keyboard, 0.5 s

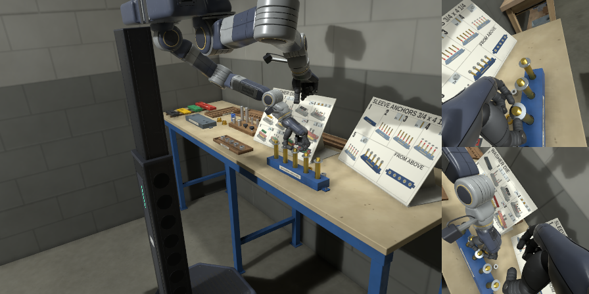R 265 280 1118, 0 100 0, 51 0 86, 22, tips 17 21 107, 17 73 108, 6 44 74, -10 40 66, -22 40 60. L 261 493 1181, -8 99 -12, -86 -1 52, 16, tips 16 -25 107, 17 -68 107, 6 -44 68, -10 -41 60, -22 -40 54. Base. Camera 595, -3 35 93, 100 8 0

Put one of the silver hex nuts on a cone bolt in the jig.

R> x1 L> z3 thumb 0 1 0 index -1 -3 0 middle 0 1 5 ring 0 2 3 little 0 1 3
